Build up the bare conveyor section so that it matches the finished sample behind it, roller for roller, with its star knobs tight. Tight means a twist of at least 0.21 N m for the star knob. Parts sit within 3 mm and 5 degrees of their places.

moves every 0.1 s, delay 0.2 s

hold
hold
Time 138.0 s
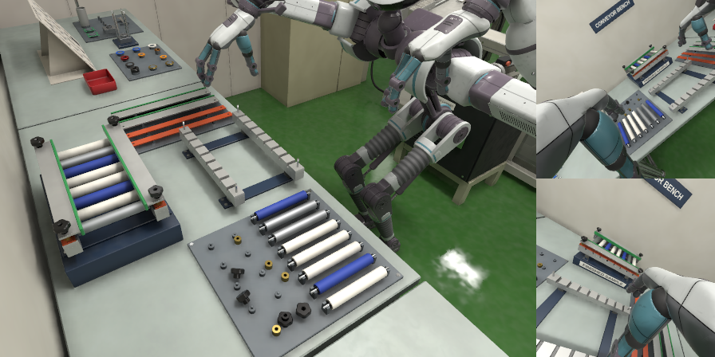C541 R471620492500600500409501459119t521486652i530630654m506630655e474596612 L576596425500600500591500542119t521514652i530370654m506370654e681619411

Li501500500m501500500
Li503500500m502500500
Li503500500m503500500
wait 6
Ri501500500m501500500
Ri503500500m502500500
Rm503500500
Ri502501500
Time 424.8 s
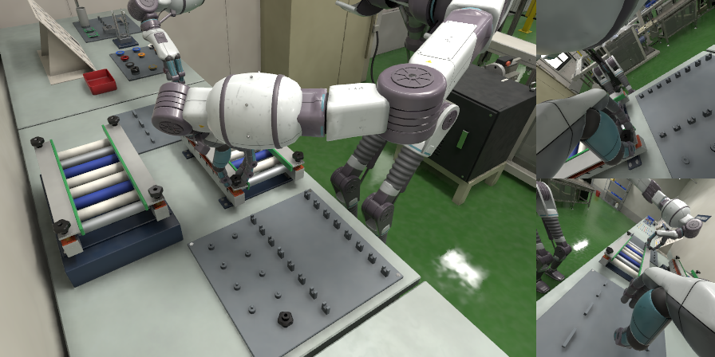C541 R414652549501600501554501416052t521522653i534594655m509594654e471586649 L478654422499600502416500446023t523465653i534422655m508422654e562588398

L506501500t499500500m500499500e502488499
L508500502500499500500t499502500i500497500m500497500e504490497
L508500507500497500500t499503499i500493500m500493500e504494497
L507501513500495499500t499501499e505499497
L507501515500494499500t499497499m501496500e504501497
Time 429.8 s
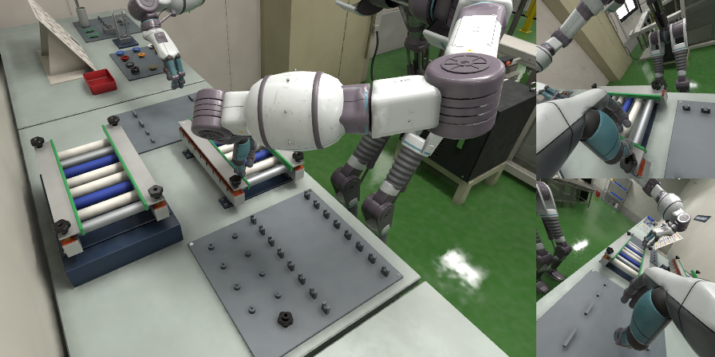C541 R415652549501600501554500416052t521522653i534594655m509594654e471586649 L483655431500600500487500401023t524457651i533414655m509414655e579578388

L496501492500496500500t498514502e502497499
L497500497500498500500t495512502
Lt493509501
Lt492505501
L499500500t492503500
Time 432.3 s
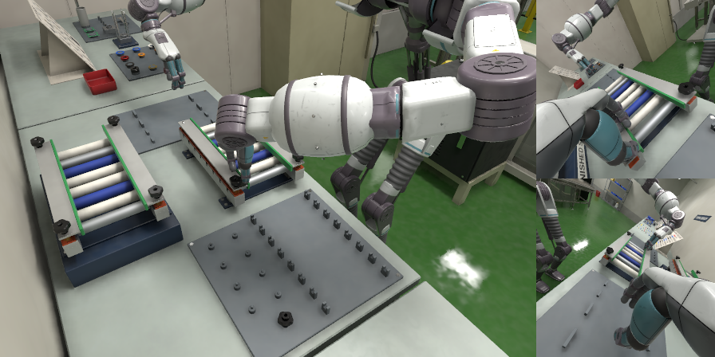C541 R415652549501600501554500416052t521522653i534594655m509594654e471586649 L480655428500600501534501406034t530468653i533414655m509414655e590576383

L486501494500494500500t490503499
L485500498500494501500t491499499
L485500503500494501500t493496499
L485500507500493500500t495493499e491495504
L488500512499494500500t498491499
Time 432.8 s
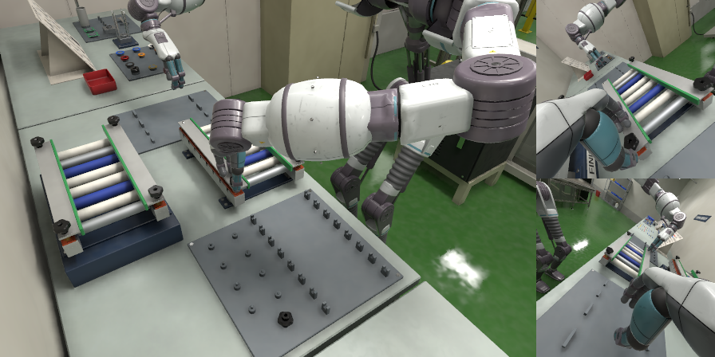C541 R414652549501600501554501416052t521522653i534594655m509594654e471586649 L474656424500600501544501410046t521480654i533414655m509414655e589576384

L492499515499494501500t501490499
L500501517500494501500t503490500
L506500516500493500500t506490500
L512501512500493500500t509493500
L516501507500493500500t510498501
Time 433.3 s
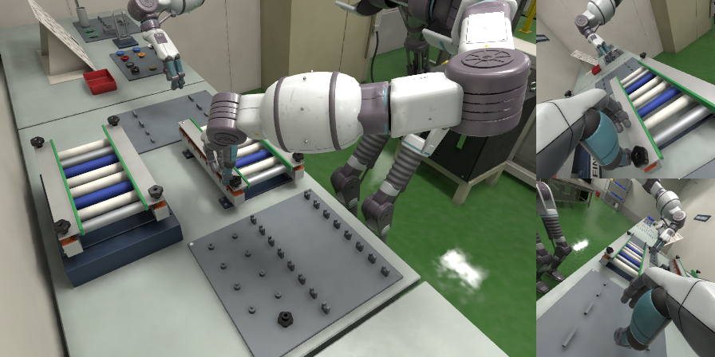C541 R414652549501600501554500416052t521522653i534594655m509594654e471586649 L470655430500600500554500416037t513471652i533414655m509414655e586574385

L518501500501493500500t509503501e520493493
L517501494501493500500t507507502
L514501488500493500500t504508501
L509502484500493500500t500509501
L503501483500493500500t498507501
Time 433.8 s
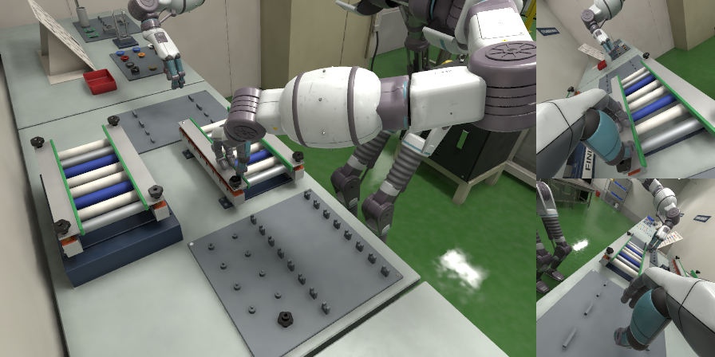C541 R415652549501600501554500416052t521522653i534594655m509594654e471585649 L477655431500600501564500423030t526464653i533414655m509414655e593571382

L497501483500494500500t497506501
L492501484500494500500t496504500i500501500
L487500487500494500500t495501500e496497501
L484500492500493500500e490494503
L483500498500494500500t497497500
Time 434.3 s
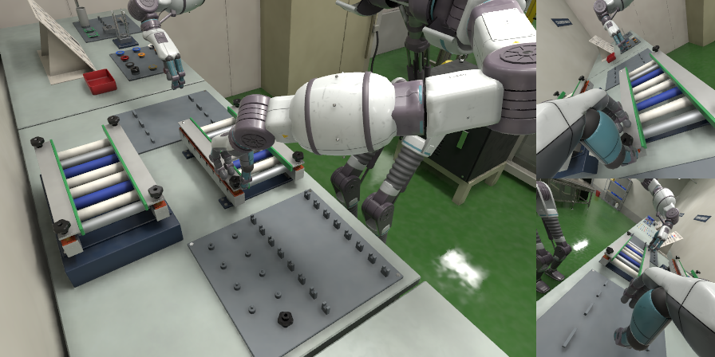C541 R414652549501600501554500416052t521522653i534594655m509594654e471586649 L477656423500600501572500431041t524475654i533414655m509414655e598571381

L483499504499494501500
L485500509499494501500t499494499
L490500513500493500500t501493499
L494500516500493500500t503492499
L500500518500493500500t506491499e498486502
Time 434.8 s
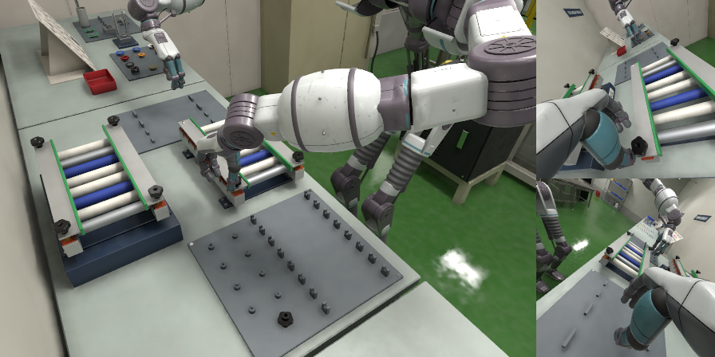C541 R414652549501600501554501416052t521522653i534594655m509594654e471586649 L469656423500600501580500440043t517477654i533414655m509414655e592568383

L507500518500493500500t510490499e501485501
L513500516500493500500t514491500e505483500
L518502512500493500500t517496501
L519502502500492500500t513505502
L518501494500493500500t506507502
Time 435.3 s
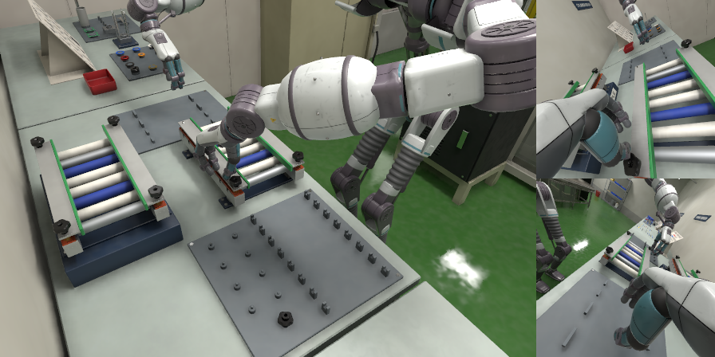C541 R414652549501600501554500416052t521522653i534594655m509594654e471586649 L469655430501600501586500449027t520461651i533414655m509414655e591562384

L515500489t498506501
L513501487t494505501
L509501483t494503500e513502496
L504500482t494502500
L501499487
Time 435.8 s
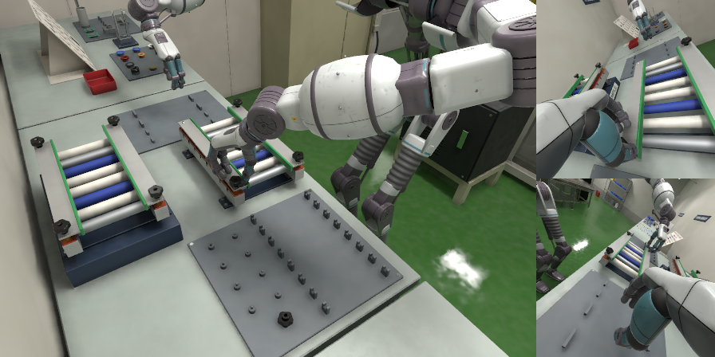C541 R414652549501600501554500416052t521522653i534594655m509594654e471586649 L478656426500600501589500455036t524470653i533414655m509414654e599559382

Lt499500500
hold
Lt501499500
hold
L500500500
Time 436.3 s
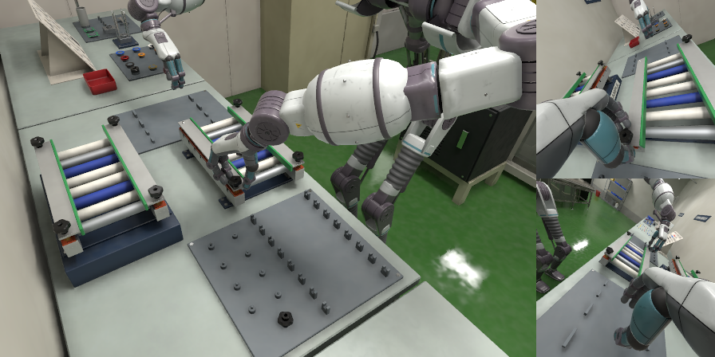C541 R414652549501600501554500416052t521522653i534594655m509594654e471586649 L479656421500600501589500455037t521471653i533414655m509414655e601560381

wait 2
L500500500500492500500
L500500500500485500500e502489501
L500499501500482501500e504493500
L501500500500482501500
L500499499500482500500
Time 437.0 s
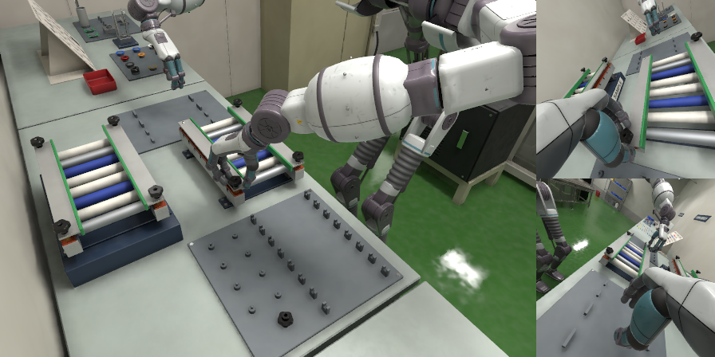C541 R414652549501600501554500416052t521522653i534594655m509594654e471586649 L478656421500600501593500465036t521470653i533414655m509414655e601557381

L499499500500482500500
L499500501499481500500
L500500501499481501500e499501500
L500499501500482501500
L500499500500482500500
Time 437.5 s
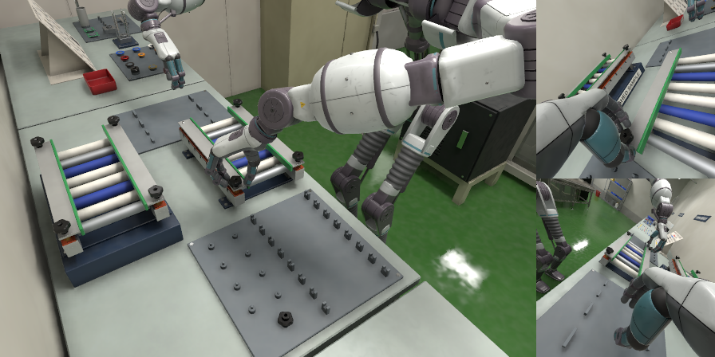C541 R414652549501600501554500416052t521522653i534594655m509594654e471586649 L479656422500600501600500496036t521470653i533414655m509414654e602556381

L500500500500482500500
L499499500499483501500
L499499500499489501500
hold
L500500500
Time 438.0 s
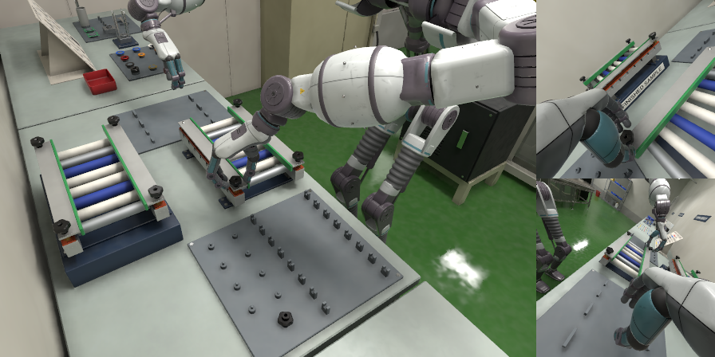C541 R414652549501600501554501416052t521522653i534594655m509594654e471586649 L478655422499600502596500528036t521470653i533414655m509414655e601559381

Lt500498500i500502500m500502500
Lt500495500i500505500m500505500
Lt500495500i500505500m500505500
Lt500495500i500505500m500505500
Lt500501500i500505500m500505500
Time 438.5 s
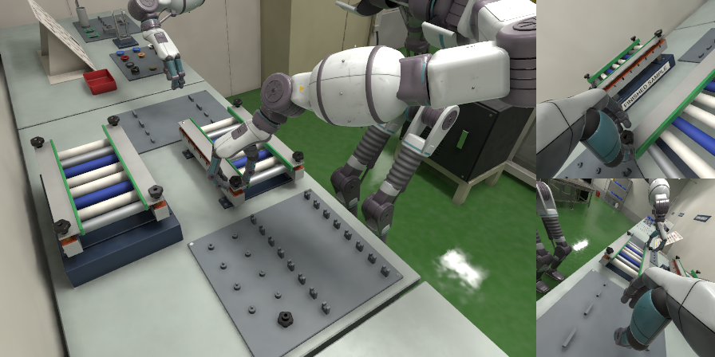C541 R414652549501600501554500416052t521522653i534594655m509594654e471586649 L478655422499600501595501532032t521468653i533416655m509416655e600559381

Lt501490498i500504499m500504499
Lt502476493i499510497m499509496
Lt504463486i498515494m499514493
L499499500500502500500t504465487
L499500500500515499500i497516495m499515494e504491500
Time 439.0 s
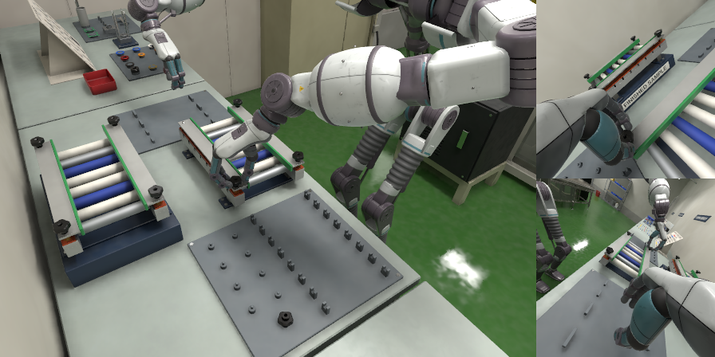C541 R414652549501600501554500416052t521522653i534594655m509594654e471586649 L478655422499600501595501532023t521465653i534422654m509422654e600559381

L500500500500528499500
L500500500500531500500t502468488m499514494e502480503
L500500500501527500500t500470490i498516495m500512495
L500500501501524500500t498472491m500511496
L500501501501523499500t498473491i499515495m501510496
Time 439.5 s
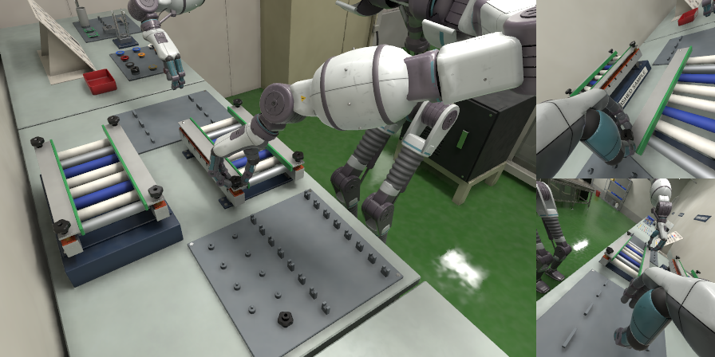C541 R414652549501600501554501416052t521522653i534594655m509594654e471586649 L479655422499600501600501497021t525463653i533421655m508423654e601554382

L499500502500523500500t497475492i499514495m501510496e504522495
L499500502500523500500t497477493i498513496m501509497e507539492
L500500502501521500500t496478493i498511497m500507497
L500500502501513500500
Lt495479493
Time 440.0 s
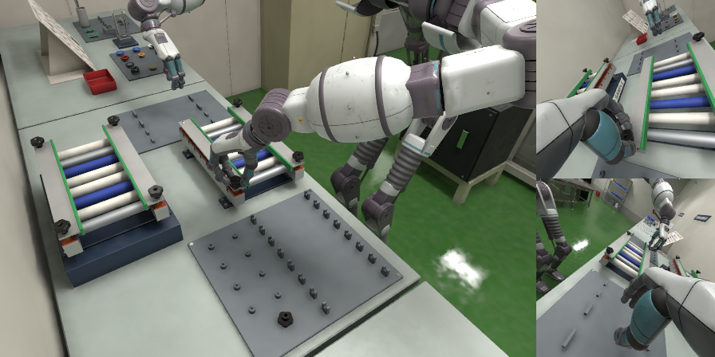C541 R414652548501600501554501416052t521522653i534594655m509594654e471586649 L478655421499600501591501459022t525464653i534421654m509423654e602559381

Lt495478493
Lt494477493
Lt496485496i499508498m500505498
Lt499496499i500502499m500501499
Lt500501500i500499500m500499500
hold
Lt499500500i500499500m500499500
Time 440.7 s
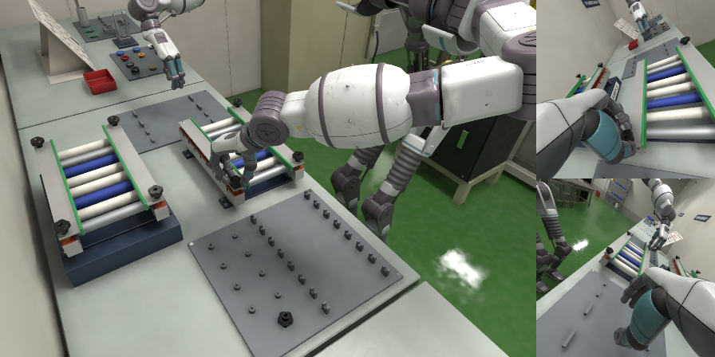C541 R414652549501600501554501416052t521522653i534594655m509594654e471586649 L478655421499600501588501453023t525465653i534421655m508423654e603564380

Lt499500500i500498500m500499500
L501501501t500502499i500496500m500496500
Lt498504499i500494500m501492500
Lt497504499m501492500
Lt497502500m501496500
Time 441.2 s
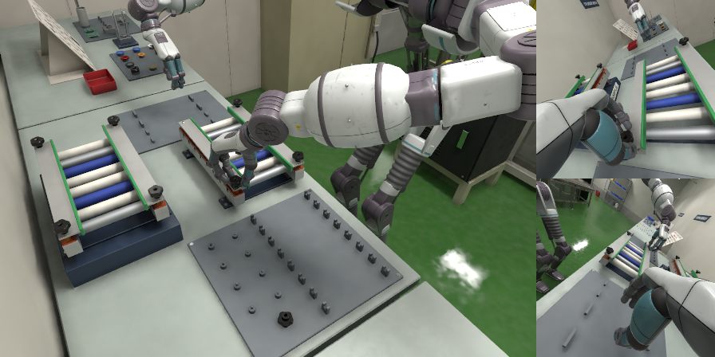C541 R414652549501600501554500416052t521522653i534594655m509594654e471586649 L478655422499600501588501452029t525468654i534418655m508420654e603564380

Lt498500500
hold
hold
L500489500t500499500
L500478500
L500475500
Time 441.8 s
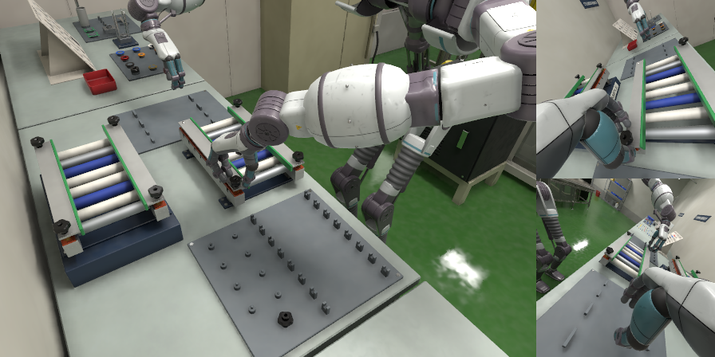C541 R414652549501600501554500416052t521522653i534594655m509594654e471586649 L478655422499600501588501452037t522471653i534414655m509413654e603564380

L500482500
L500490500
hold
hold
hold
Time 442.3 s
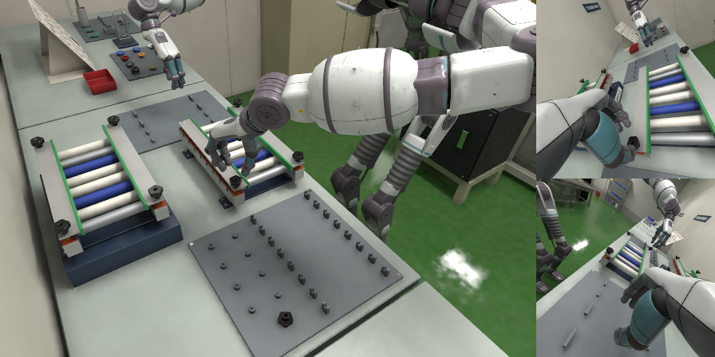C541 R414652549501600501554500416052t521522653i534594655m509594654e471586649 L478646422499600501588501452037t522470653i534414655m509413654e605561380

hold
Lt499505502i499494502m499505498
Lt499518503i496480503m498520484
Lt500529502i496467501m498530463
Lt500534498i492469498m500526452
Lt501526496i493478495m501509463
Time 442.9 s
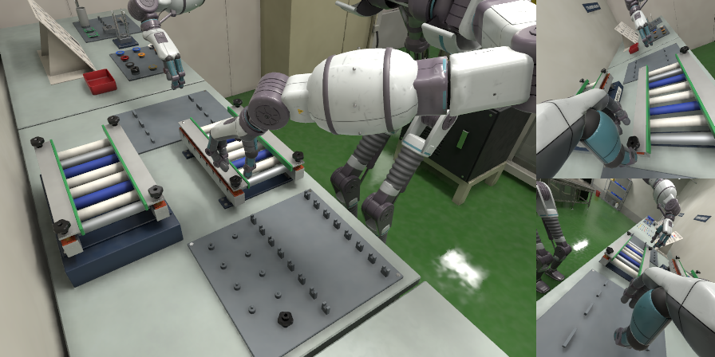C541 R414652549501600501554500416052t521522653i534594655m509594654e471586649 L478646422499600501588501452048t521482656i531399658m507428643e605561380

Li493490496m501500479
Lm501500490
hold
hold
L505501485t500494501i500503500m500500499
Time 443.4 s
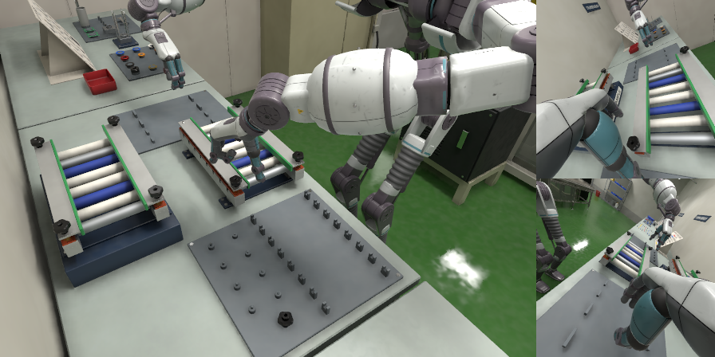C541 R414652549501600501554500416052t521522653i534594655m509594654e471586649 L478646422499600501588501452083t522513652i522375654m508445595e605561380

L511502469500499500500t500490501i500506500
L516503455500497500500t499488501i499508500e528508494
L518502449500497501500t499489500i499507499e528507495
L519503446500497501500t500489500i500508499e529509495
L519504447500497500500t500489500i500509500e527511496
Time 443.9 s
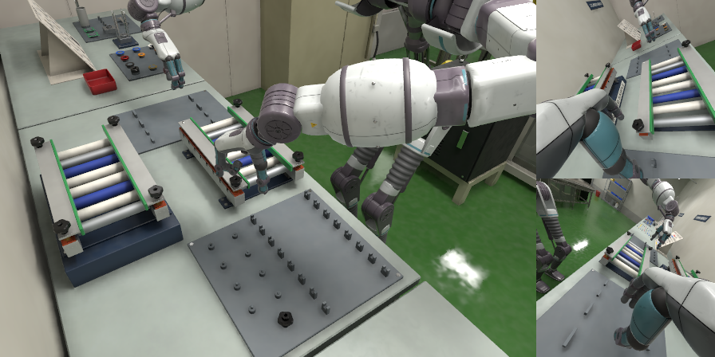C541 R414652549501600501554500416052t521522653i534594655m509594654e471586649 L483647409499600501589501455067t521502653i521385655m509446593e611564378

L519504448500496500500t500491499i500510496e523510497
L517500447500496500500t501490493i501510490e521504499
L519505448500497500500t502489485i502510485e518507499
L518503447500497501500t503490483i503509485e516507499
L519505447500497500500t501494487i502509491e514508499
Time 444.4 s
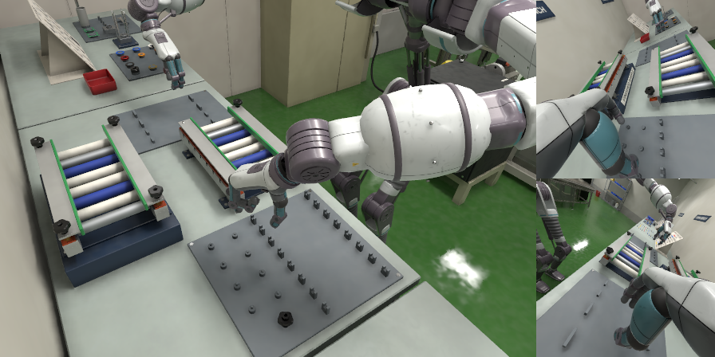C541 R414652549501600501554500416052t521522653i534594655m509594654e471586649 L494648381498600501592502460041t522484649i522402647m509446593e624568377

L518502446500496500500t500494494i501503496e512506500
L519503448500496500500t500495498i501502499e509505500
L518505449500497500500t500497499
L517518454499497500500i500501500
L512528462t500499500
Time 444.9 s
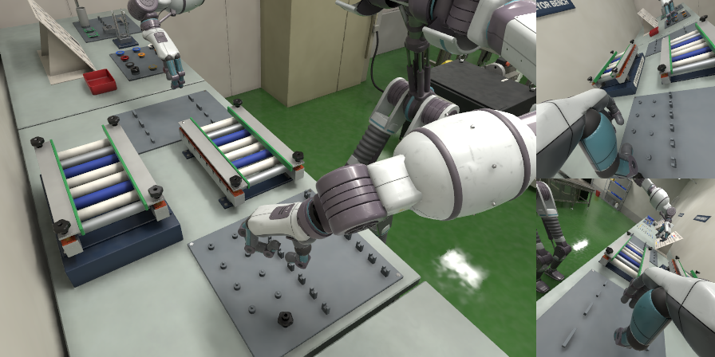C541 R414652549501600501554500416052t521522653i534594655m509594654e471585649 L504650354497600502594504466025t524473634i525411635m509446593e631572377

L507539477499498500500t500499499i500502499m500500499e493515500
L502542491500499500500t500499500i500501500m500500499e493515501
L500538499m500501500e493514501
L500531501m500500501e494512501
L500521501
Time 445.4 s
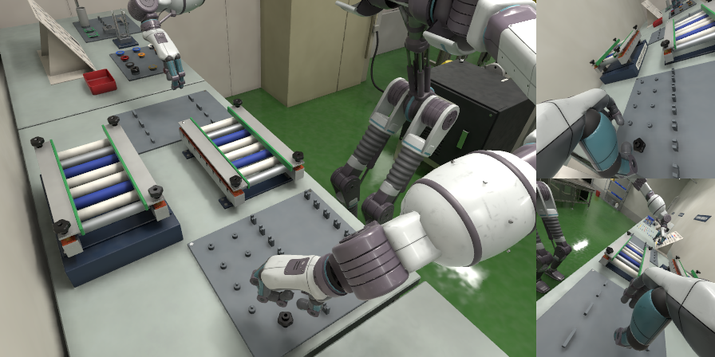C541 R414652549501600501554501416052t521522653i534594655m509594654e471586649 L509667341497600502595504468022t524472633i525412635m509446592e629580377

L500515501
L500506500
L500503500
L500500500
hold
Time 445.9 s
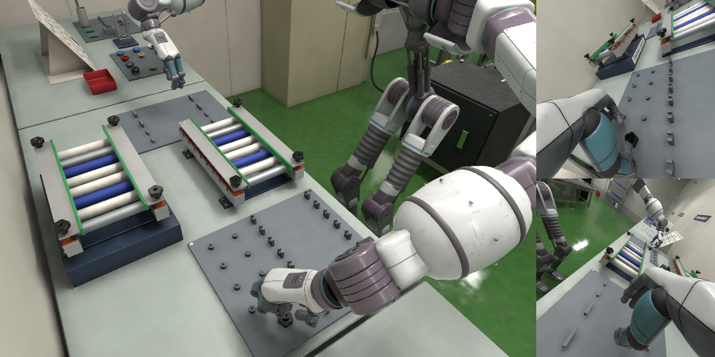C541 R414652549501600501554501416052t521522653i534594655m509594654e471586649 L509675341497600501595504468022t524471633i525412635m509446593e627584377

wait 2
L500506500
L500511501
L500513501
L500510500500500501500
L500509500
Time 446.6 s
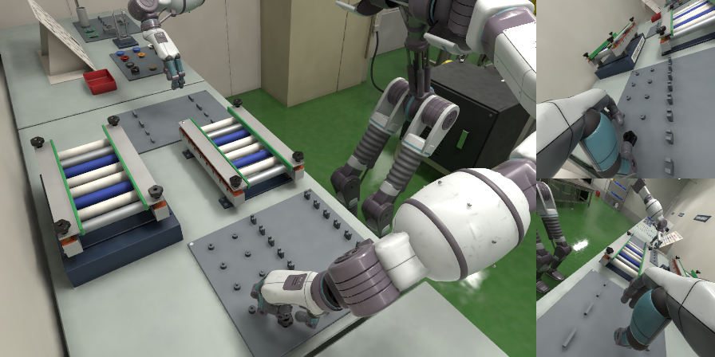C541 R414652549501600501554500416052t521522653i534594655m509594654e471586649 L509677341497600501595503468022t524471633i525412635m509446593e627585377

L500509500
L499508500
L500508500
L500505500
hold
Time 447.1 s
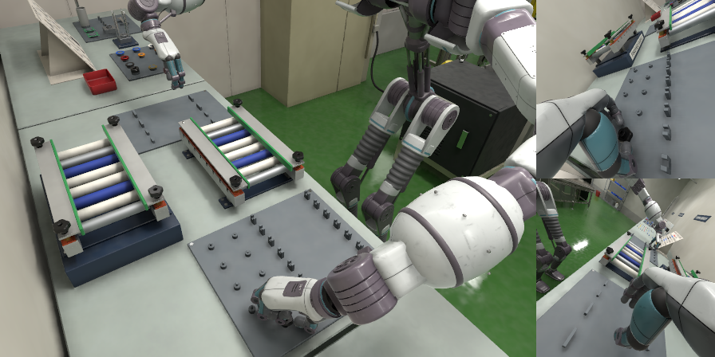C541 R414652549501600501554501416052t521522653i534594655m509594654e471586649 L509682341496600501595504468022t524471633i525412635m509446593e626588377

Lt500501500
Lt500497500i500503500
Lt500495500i500505500
hold
Li500505500
Li500505500
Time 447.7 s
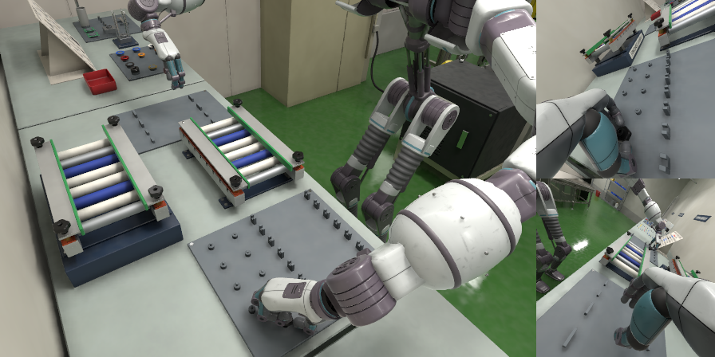C541 R414652549501600501554500416052t521522653i534594655m509594654e471586649 L509683341496600501595504468019t524469633i525415635m509446593e626589377

Lt500503500i500501500
Lt500501500i500501499m500500498
Lt501498499i501503498m500501496
Lt501496499
Lt501495499i501505499m500500496
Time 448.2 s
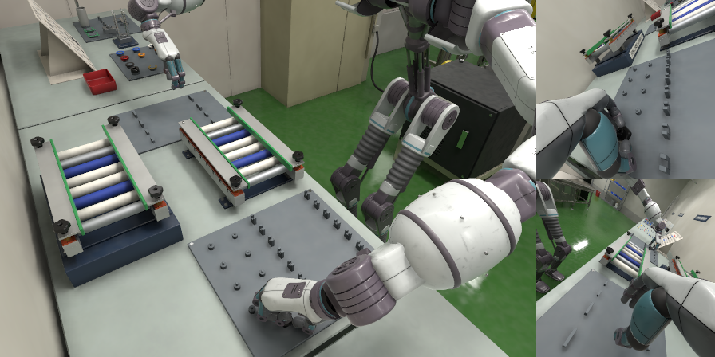C541 R414652549501600501554500416052t521522653i534594655m509594654e471586649 L509683341496600501595504468016t524468633i526418635m509446593e626589377

Lm500500496
Lt500496499m500500496
Lt500496499i500505499m500500496
R502498495500502498500 L500499500m500500496
R506495487500505494500 L500495500
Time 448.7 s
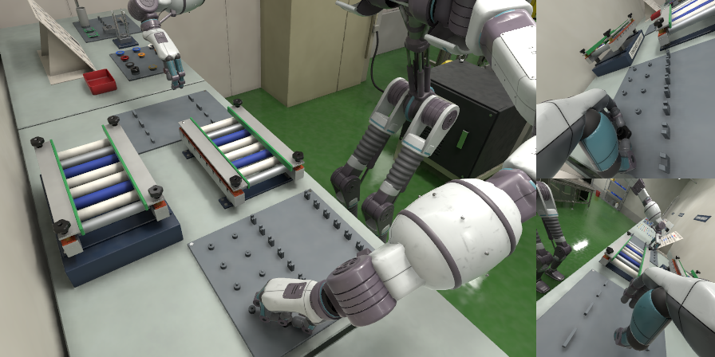C541 R414652549501600501554500416052t521522653i534594655m509594654e471586649 L509683341496600501595504468013t524466632i526419635m509446586e626589377

R510491479500509489500 L500491500i501506498m500500496e501492499
R513489474500511486500 L499487501501500500500
R513488472500512486500t500503500i500496499m500497500 L499481504502500501500
R514488471500513485500t500505500i500494499m500496500 L498472508503500502500m500498498
R515487471500513485500i500495500m500496500e494500490 L497464513505501504500
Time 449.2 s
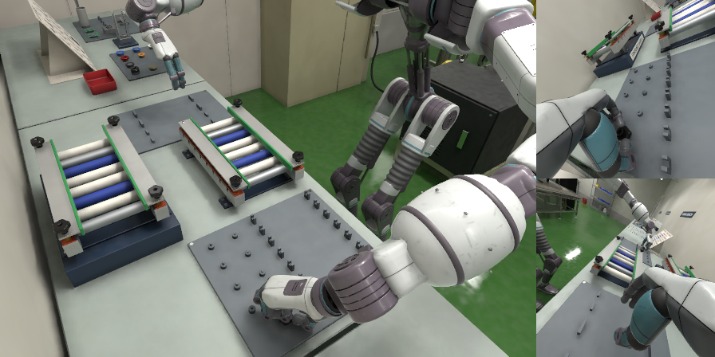C541 R419648541514599501544494410052t521522653i534594655m509594654e469586645 L509680341496600501595504468013t524466633i526419635m509446580e626586377

R515487471500513485500t500499500i500501500m500501500e496499493 L496458519508501505500
R515488471500513485500t500506499i500498500m500497499e496501493 L494459525511501507500e514493500
R515488472500513485500t500500501i500499500m500499500e497503494 L492464532513501509500e514498500
R514488472500513485500t500501500i500499500m500499500e498502495 L491471536515502510500e513504501
R515489472499513485500t501511498i499495499m500495499e498503496 L491475538516502511500e512513501
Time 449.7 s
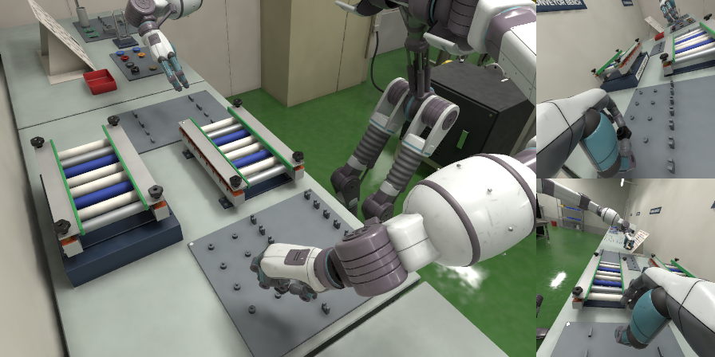C541 R428642526540592496519488403044t521526653i534590654m509591654e466587640 L507662350488599512594515469014t524466633i526419635m509444578e633582377

R515488471499513485500t500501500i500500501m500500501e499503497 L491476538517502511500e513523503
R516489471500513485500t500503500i500499500m500499500e499503497 L491477539517502511500e512531504
R516488472500513485500t499494501i500502501m500502501e499502498 L490476539517502512500e510534505
R516489473499513485500i500501500e500502499 L490477538517501512500e509536506
R515489473499513486500 L490477538517501512500e506539508
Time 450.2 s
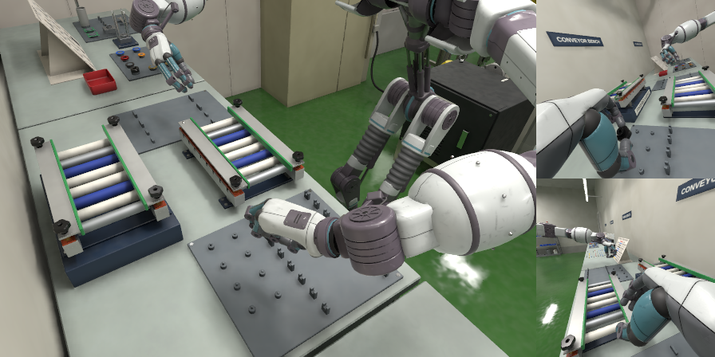C541 R436635511560578486493487401036t522531653i533587655m509588654e465588637 L501647370471588537587540473014t524466633i526419635m509444578e639589378

R516489472500513486500 L490477539517502512500e504541510
R516489472500513485500 L490478540517502511500e501545512
R516489472500513485500 L489478539517501511500e499549515
R517489473499513485500 L489478538517501512500e496553519
R517489473499513485500 L489478539517502512500e492558523
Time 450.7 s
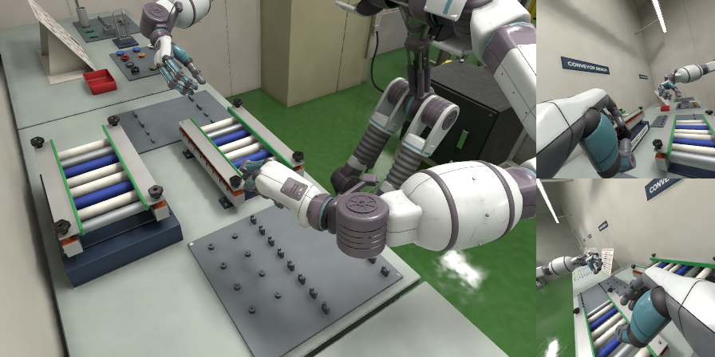C541 R445628496574561471468494405040t521528653i533588655m509588654e464588636 L494633391456568559576563485014t524466633i526419635m509444578e642608382

R517490473500513485500 L489478540517502512500e487563529
R517489472500513485500e500507498 L489478540517501512500e483567535
R518488472500514485500e500506498 L489478539517501511500e478568542
R519490473500514485500e498500496 L489479539516502511500e472569549
R518488473500513486500e496491494 L489479538515501511500e468564554
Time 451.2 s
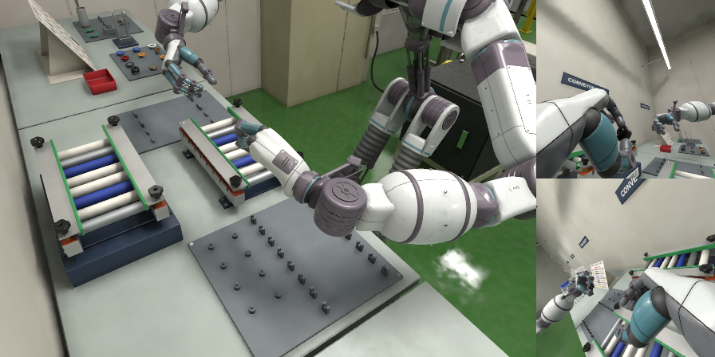C541 R454621481579540454447506415040t521528653i533588655m509588654e464589635 L488619411447539575561579502014t524466633i526419635m509444578e637637394

R518488472500513486500e494487491 L490481534514501510500e467556555
R518488472500513485500e493481488 L491484529513501509500e469546551
R519489471500513485500e491472484 L493487524510501507500e472536545
R520489471500513485500e490462478 L495490518508501505500e478526537
R520489472500513486500 L497494512505501504500e484517527
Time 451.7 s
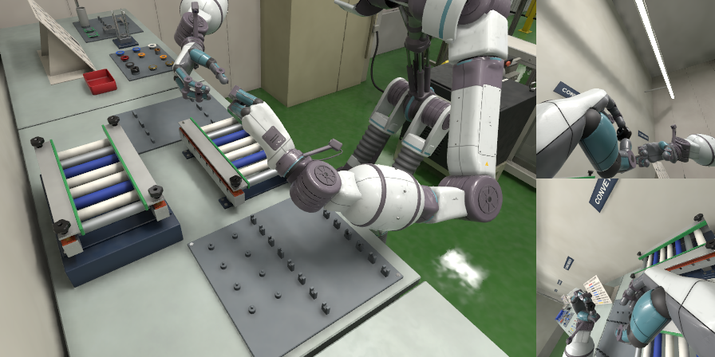C541 R464615466574520436433523430040t521527653i533588655m509588654e461585631 L482608430444510582547586521014t524466633i526419635m509444578e622666419

R519489473501512487500 L498497506503500503500e490510517
R517490475501511488500 L499499502502500501500e496505508
R514491478501509489500e496451465 Le499501502
R512494482501508491500e498462469 L500500500
R509494487501506493500e500471475
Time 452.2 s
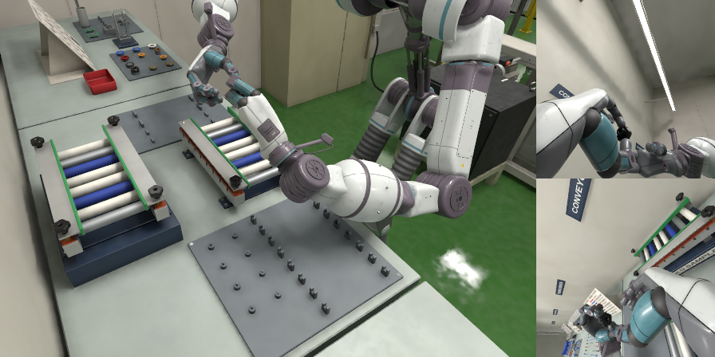C541 R473608451561503421427541446040t521528653i533588655m509588654e457562617 L480605436445499583541587528014t524466633i526419635m509444578e614674431

R507497491501504496500 Le500501500
R504498495500503498500
hold
R500496498500500500500
hold
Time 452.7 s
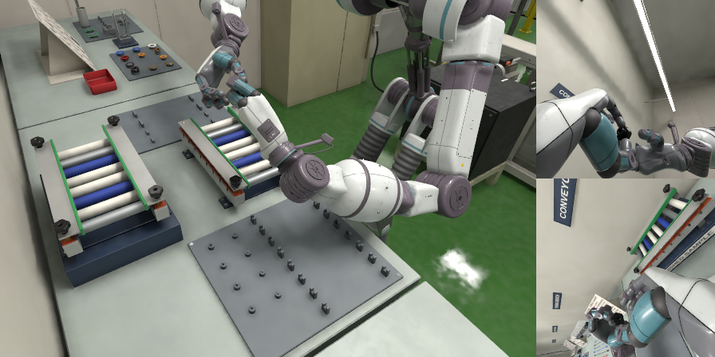C541 R476606445553498415427550454040t521528653i533588655m509588654e456550606 L480605436445499583542586529014t524466633i526419635m509444578e615674431

hold
hold
R503499496499500499500
R505499492499499499500
R506499490
R504500491 L500500500
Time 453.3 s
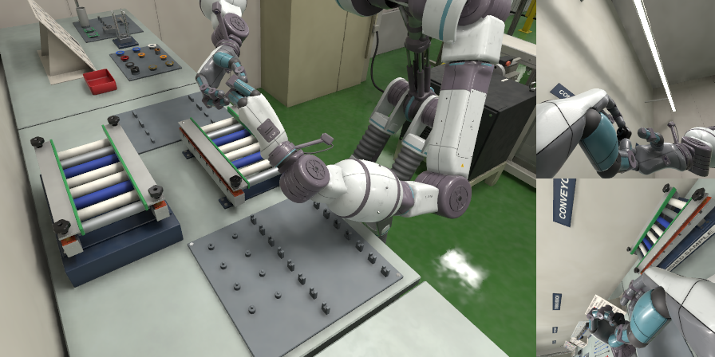C541 R477605444552497415427550453040t521528653i533588655m509588654e456549605 L480604436445499583542586528014t524466633i526419635m509444578e614674431

R504500493
R504500494
R504499494499500500500
R503500495
R502501497
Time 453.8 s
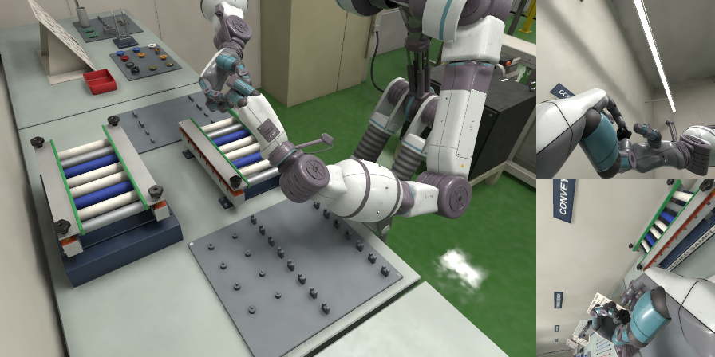C541 R479605440553497415428551453040t521528653i533588655m509588654e456549600 L480605436445499583542586528014t524466633i526419635m509444578e614674431

hold
hold
Rt500502500i500498500m500498500
Rt500505500i500495500m500495500
Ri500495500
Rt500504500i500495500m500495500
